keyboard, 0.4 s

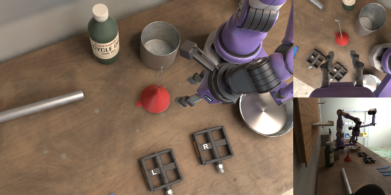R 120 585 227, -38 90 22, 51 1 86, 46. Camera 739, 5 94 33, 100 -5 0

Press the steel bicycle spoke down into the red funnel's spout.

> d2 r2 s2
